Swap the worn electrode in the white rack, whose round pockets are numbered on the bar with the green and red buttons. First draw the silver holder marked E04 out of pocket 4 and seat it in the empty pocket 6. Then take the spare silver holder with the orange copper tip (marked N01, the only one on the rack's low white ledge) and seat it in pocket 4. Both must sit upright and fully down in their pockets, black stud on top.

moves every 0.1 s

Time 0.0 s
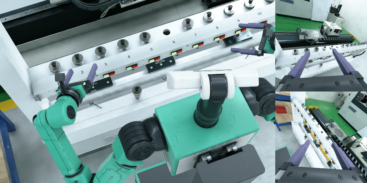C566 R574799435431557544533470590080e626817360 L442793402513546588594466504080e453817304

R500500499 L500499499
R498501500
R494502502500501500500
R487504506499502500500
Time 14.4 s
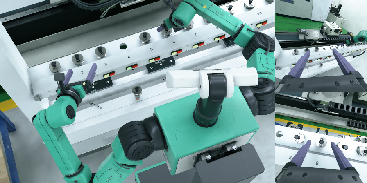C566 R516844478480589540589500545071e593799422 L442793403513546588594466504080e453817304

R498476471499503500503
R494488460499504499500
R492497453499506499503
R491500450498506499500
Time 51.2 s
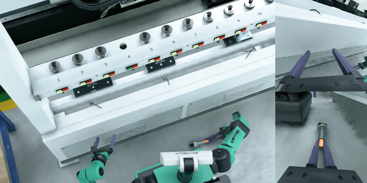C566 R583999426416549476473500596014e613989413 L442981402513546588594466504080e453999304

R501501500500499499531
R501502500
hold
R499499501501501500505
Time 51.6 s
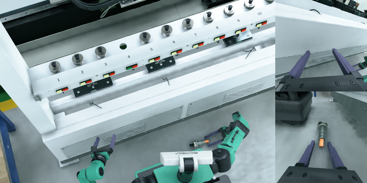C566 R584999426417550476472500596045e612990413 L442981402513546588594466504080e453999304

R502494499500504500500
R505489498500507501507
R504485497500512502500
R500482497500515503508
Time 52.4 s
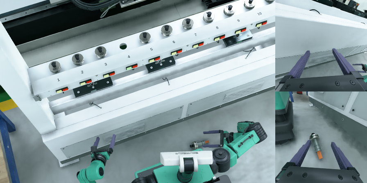C566 R578999426411545510510498600072e630974404 L442981402513546588594466504080e453999304

R464484515503514498500e513487485
R461487516501512496500e507492491
R463491514500510494500
R466494510500507491500
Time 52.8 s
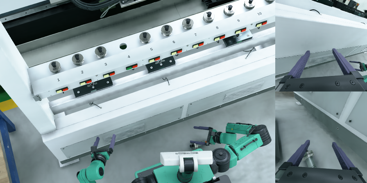C566 R559999433419551528529494595080e634970399 L442981402513546588594466504080e453999304

R469498507499504489500
R473501503498502487500
R478504500498500485500
R483506497497499484500
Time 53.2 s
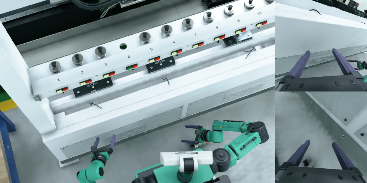C566 R548999434432567529529489595080e631969403 L442981402513546588594466504080e453999304

R487507495497498483500
R491508493498497483500e486500517
R495509492498496483500e489502513
R498508491497495484500e488503512
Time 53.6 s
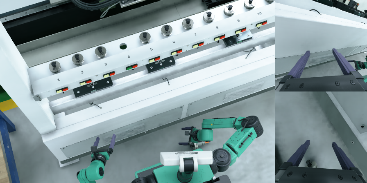C566 R545999431448582524523486596080e625969410 L442981402513546588594466504080e453999304

R500507492497495484500e486503513
R502507492498495484500e487505511
R503506492499495484500e486506511
R504506492498495484500e483505513
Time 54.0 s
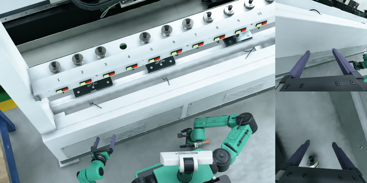C566 R546999427470594518510484598080e619971415 L442981402513546588594466504080e453999304

R505505493498494484500
R506503494499494484500
R507502495499494483500
R507502495499495483500
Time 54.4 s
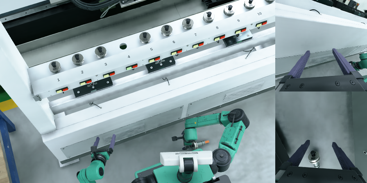C566 R548999425494599515496485599080e610972421 L442981402513546588594466504080e453999304

R507502495499495484500
R507501495499494484500
R506499496499495484500
R506499496500495484500
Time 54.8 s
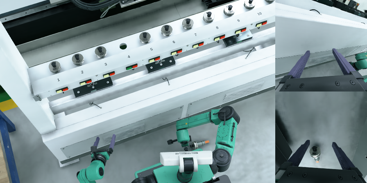C566 R551999423517597515485487598080e598973425 L442981402513546588594466504080e453999304

R505498496500495483500
R504498496499496483500
R503498497499496484500
R503498496500496484500
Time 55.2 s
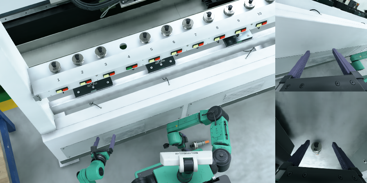C566 R553999421540590517476493597080e585976427 L442981402513546588594466504080e453999304

R502498495500497483500
R500498495500498483500
R499500495501498483500
R499502494502499484500
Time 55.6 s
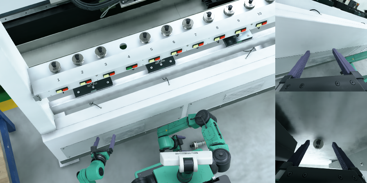C566 R553999419562576520471499596080e570982424 L442981402513546588594466504080e453999304

R499502495502500487500
R500502497501501491500
R500502499501500496500
hold
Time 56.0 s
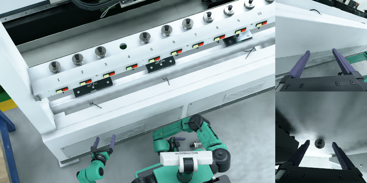C566 R553999418570568520472500596080e562987420 L442981402513546588594466504080e453999304

R500499500500500500500
hold
hold
hold
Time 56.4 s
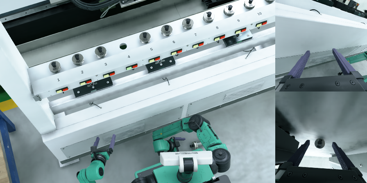C566 R553999417570568520472500596080e562987420 L442981402513546588594466504080e453999304

hold
hold
R504502500501500500497
R509504501500499500491
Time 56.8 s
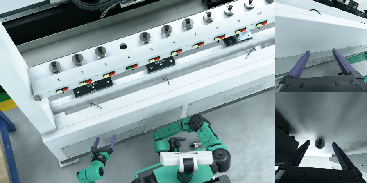C566 R554999418570568521472500596080e562987420 L442981402513546588594466504080e453999304

R514507502
R518508502500499500494
R518506502500499500500
R516505504500499501497
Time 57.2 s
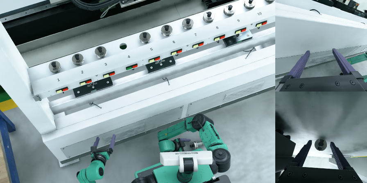C566 R561999419570568522470500596065e567988421 L442981402513546588594466504080e453999304

R513503504
R510502502
R505501501
hold
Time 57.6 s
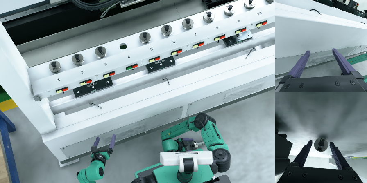C566 R565999420570568522470500595062e570987422 L442981402513546588594466504080e453999304

hold
R500499500500500500460
R500500500500500500460
R500500500501500500460
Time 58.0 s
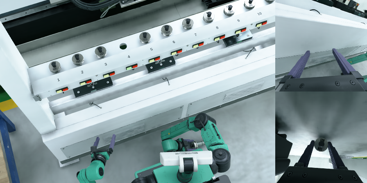C566 R565999420570568522470500595047e570987422 L442981402513546588594466504080e453999304

R500500500501500500460
R500500500500500500490
R500500500500500500490
R500500500500500500490
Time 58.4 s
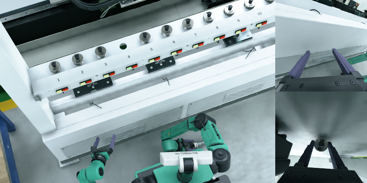C566 R565999420570568522470500595047e570987422 L442981402513546588594466504080e453999304

hold
hold
hold
hold
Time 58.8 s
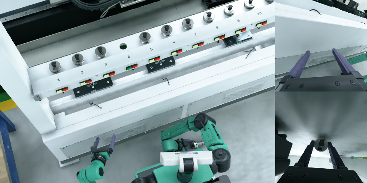C566 R565999420570568522470500595047e570987422 L442981402513546588594466504080e453999304

R501496503499499503500
R501491506498499506500
R500483509497499511500e528480510
R497476509497499514500e539475509
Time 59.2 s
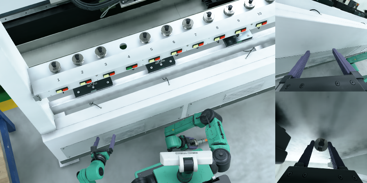C566 R565999422562576521468500595047e577982426 L442981402514546588594466504080e453999304

R492469505497501515500
R488466499497505515500
R484466493498507515500
R481467489498508514500
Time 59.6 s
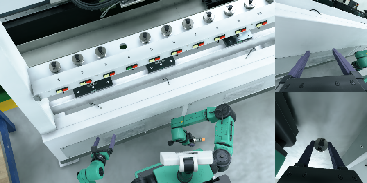C566 R559999421539591513475497597047e594970427 L442981402514546588594466504080e453999304

R481466488498509514500
R480466488498509515500
R480467489498509515500
R479469490499510514500
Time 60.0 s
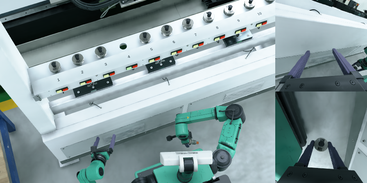C566 R551999416520598506488497599047e605964424 L442981402514546588594466504080e453999304

R477474491500510514500
R477479493500510514500
R475485496500511514500
R474490498501512513500
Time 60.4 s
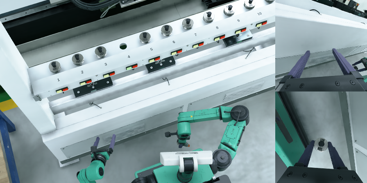C566 R539999413496600503508497600047e610962422 L442981402513546588594466504080e453999304

R473495500503512512500
R472500501504512512500
R471505503503513512500e489504505
R470509505504513512500
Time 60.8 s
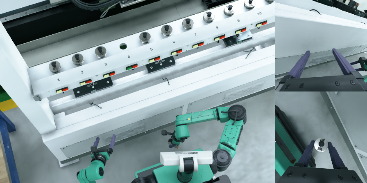C566 R526999414479597510528496596047e607964423 L442981402513546588594466504080e453999304

R471512506505514511500
R471513507504514510500
R470514508504514510500
R470514507505514511500
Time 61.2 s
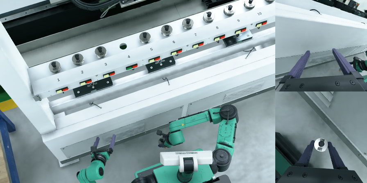C566 R514999416468593520546496589047e598970426 L442981402513546588594466504080e453999304

R472513507505514511500e477514504
R474512507504513510500e476512503
R480509505503509507500
R487505503502506504500
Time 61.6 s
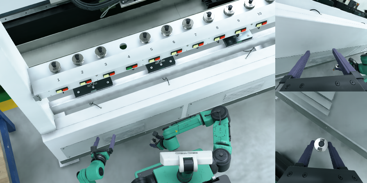C566 R503999419460586532563500578047e589976427 L442981402513546588594466504080e453999304

R494501502502503502500
hold
hold
hold
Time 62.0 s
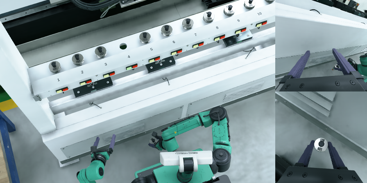C566 R502999419460585534564500577047e587977427 L442981402513546588594466504080e453999304

hold
R500498500500500501500
hold
hold
